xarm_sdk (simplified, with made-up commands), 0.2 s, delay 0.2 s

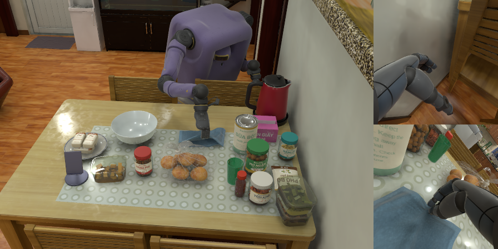R 642 -545 817, -8 4 -100, 80 -60 -9, 0, tips 16 33 106, 26 43 107, 7 43 107. L 418 82 665, 1 -54 -84, -92 -32 20, 83, tips 17 11 104, 26 -92 107, 7 -92 107. Camera 1559 -1418 1794, -62 52 -59, 64 77 0
right.set_servo_cartesian([642.3, -544.8, 817.0, -175.1, 0.8, 53.3])
right.set_gripper_position(0)
right.move_thumb(16.5, 32.6, 106.4)
right.move_index(26.3, 42.7, 106.7)
right.move_middle(7.2, 42.7, 106.7)
left.set_servo_cartesian([418.3, 81.6, 665.3, 166.5, -30.3, -63.8])
left.set_gripper_position(850)
left.move_thumb(16.8, 10.8, 104.2)
left.move_index(26.3, -91.8, 106.6)
left.move_middle(7.2, -91.8, 106.6)

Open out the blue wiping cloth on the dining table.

right.set_servo_cartesian([634.2, -538.7, 828.4, -177.4, 0.9, 53.2])
right.move_thumb(20.4, 62.4, 91.9)
right.move_index(26.3, 24.6, 95.3)
right.move_middle(7.2, 33.0, 101.8)
left.set_servo_cartesian([418.3, 81.6, 665.1, 166.5, -30.3, -63.8])
